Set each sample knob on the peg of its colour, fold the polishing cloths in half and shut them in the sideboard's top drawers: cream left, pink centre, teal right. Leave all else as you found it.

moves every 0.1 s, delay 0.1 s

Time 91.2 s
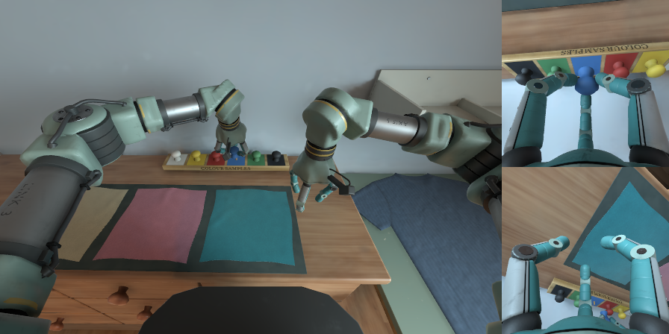C541 R534601336500600500400500501053t500465646i530517646m470517646e600550313 L483603392502592539409518462029t500525645i519490645m480490645e426547325 E500541

L499517531501498499500
L499519526i486511492m515509492
L499517517
L499512511
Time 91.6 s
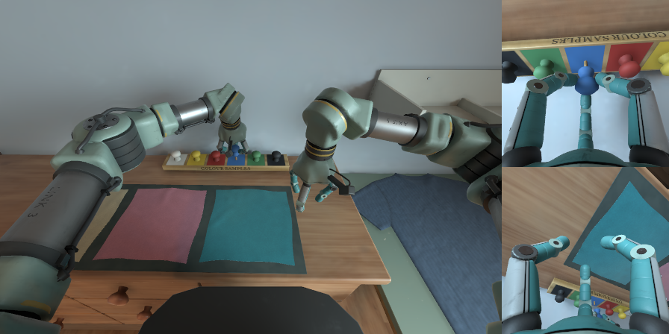C541 R534601336500600500400500501053t500465646i530517646m470517646e600550313 L483609402502592539410519461029t500525645i519490645m481490645e433552326 E500541

hold
L499502501
hold
hold
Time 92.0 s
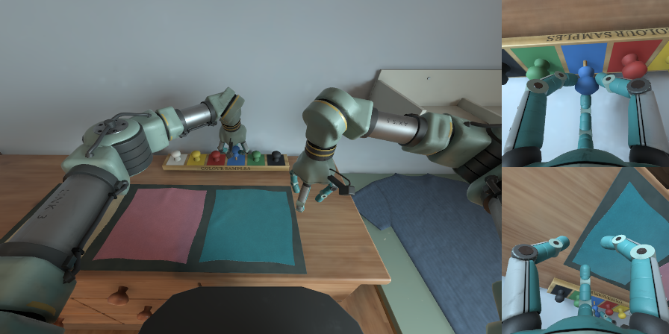C541 R534601336500600500400500501053t500465646i530517646m470517646e600550313 L483611405502592540410519461029t500525645i519490645m481490645e436554326 E500541

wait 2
L500500499
L500502499
L501503499
L500504499
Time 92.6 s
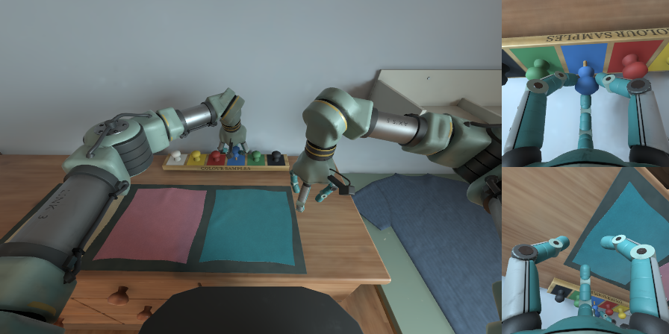C541 R534601336500600500400500501053t500465646i530517646m470517646e600550313 L483612405502592540410519460029t500525645i519490645m481490645e436555327 E500541

L500504499
L499504499
L499504499
L499503499
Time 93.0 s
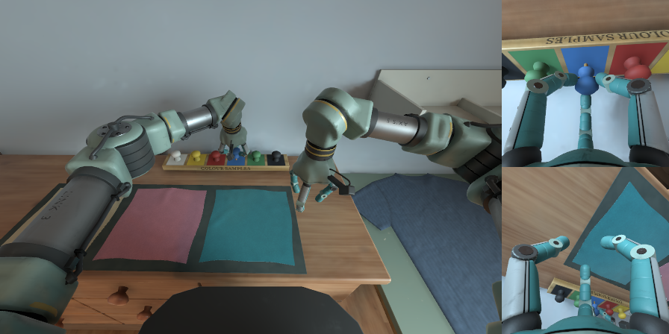C541 R534601336500600500400500501053t500465646i530517646m470517646e600550313 L483614405502592540410519461029t500525645i519490645m481490645e437556327 E500541

L499503499
L499504498
L499504498
L499505498
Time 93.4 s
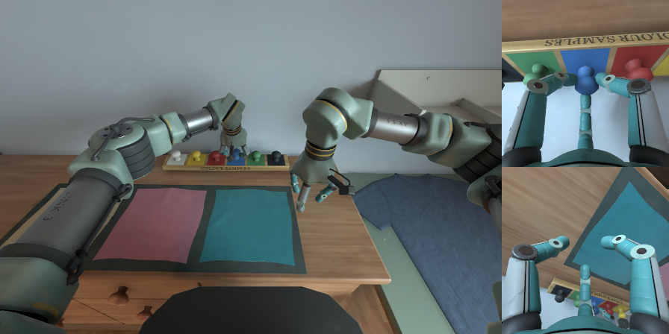C541 R534601336500600500400500501053t500465646i530517646m470517646e600550313 L483615405502592540410519461029t500525645i519490645m481490645e437557327 E500541

L499504498
L499504498
hold
L499501498
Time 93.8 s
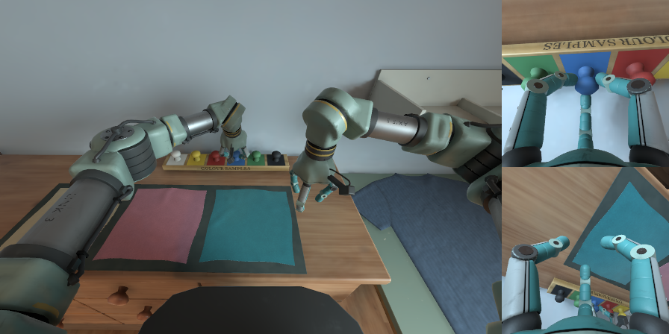C541 R534601336500600500400500501053t500465646i530517646m470517646e600550313 L483617405502592540410519461029t500525645i519490645m481490645e437558327 E500541

hold
hold
Lt500493498i493505497m507505497
Lt500501500i499500500m501500500
Lt500502500i501499500m499499500
Lt500502500i502499500m498499500
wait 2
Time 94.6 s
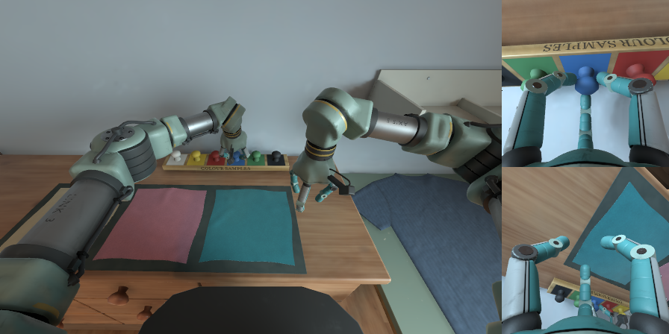C541 R534601336500600500400500501053t500465646i530517646m470517646e600550313 L483618405502592540410519461034t500528646i521489645m479488645e437558327 E500541

Lt500505500i506497500m494496500
Li507496501m492495501
Lt500504501i507496501
Lt500502501i504497501
Lt500502501
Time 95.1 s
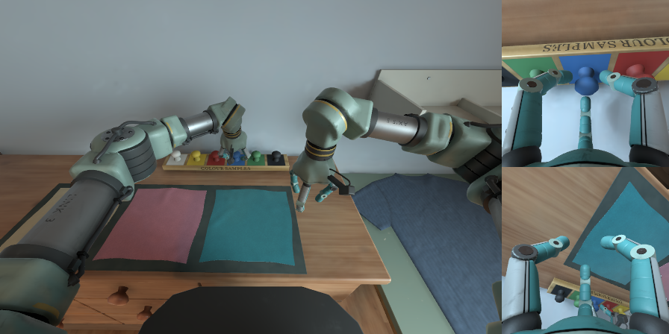C541 R534601336500600500400500501053t500465646i530517646m470517646e600550313 L483618405502592540410519461048t500532646i527485646m472484646e437558326 E500541

Li501498500
L499496498i501499500
L499492496
L499482492
L499471488
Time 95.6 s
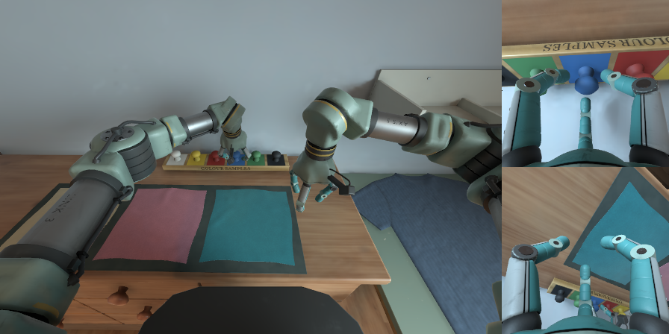C541 R534601336500600500400500501053t500465646i530517646m470517646e600550313 L483617405502592540410519461052t500534647i529483646m471483646e437558326 E500541

L496461481499501500500t500501500
L491456473
L484460464497503501500
L477471456494507502500
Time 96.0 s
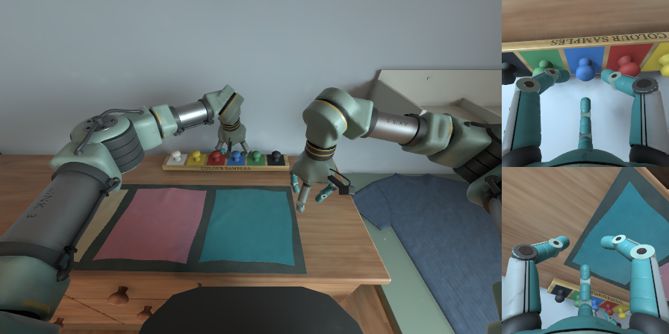C541 R534601336500600500400500501053t500465646i530517646m470517646e600550313 L482607400502592540410519461052t500535647i529483646m470483646e431551326 E500541

L471483450491510503500
L467492448489511503500
L465498447489511503500
L464500447489511503500
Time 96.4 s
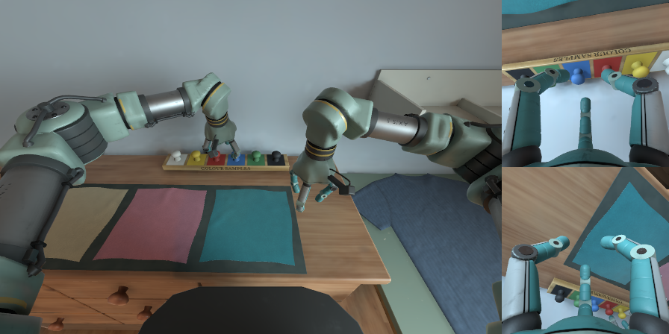C541 R534601336500600500400500501053t500465646i530517646m470517646e600550313 L474600386503594533406514468052t500535647i529483646m470483646e417544322 E500541

L464501447489511503500
L464501447489512502500
L465501447489512502500
L465501446489511503500
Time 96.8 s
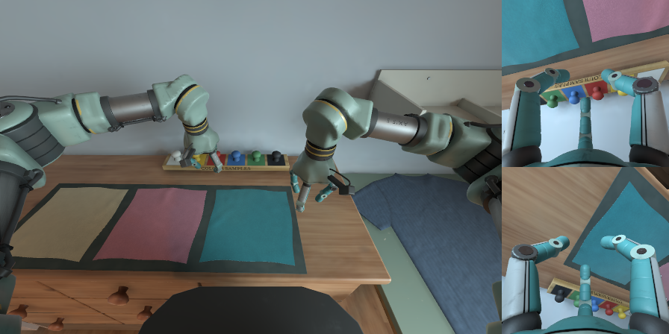C541 R534601336500600500400500501053t500465646i530517646m470517646e600550313 L463600369503598521403508478052t500535647i529483646m470483646e403542316 E500541

L466500446489511503500
L466499447490511503500
L468500449490511503500
L470500452491510502500
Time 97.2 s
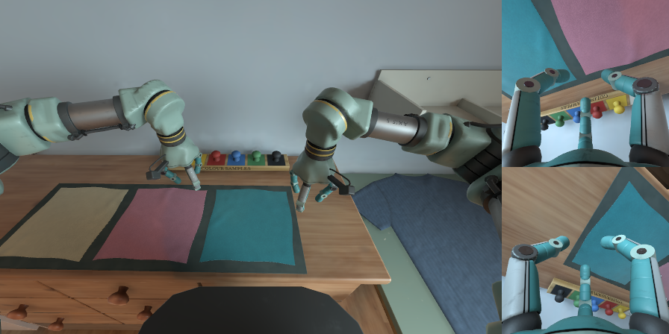C541 R534601336500600500400500501053t500465646i530517646m470517646e600550313 L452601352502599510401503490052t500535647i529483646m470483646e391541309 E500541

L476500460492508502500
L482500471494506502500e485496486
L489500481496504501500
hold
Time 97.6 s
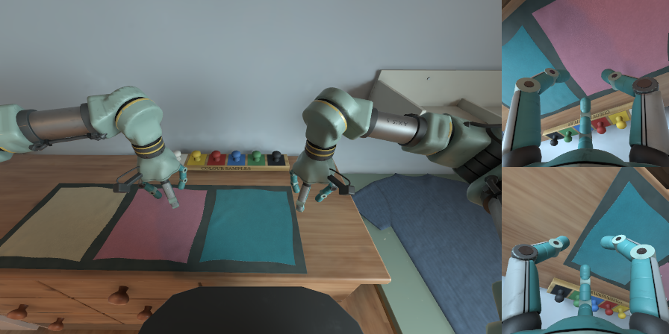C541 R534601337500600500400500501053t500465646i530517646m470517646e600550313 L443601338501600501400501500052t500535647i529483646m470483646e382540302 E500541

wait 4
L500499499
hold
hold
L501499499
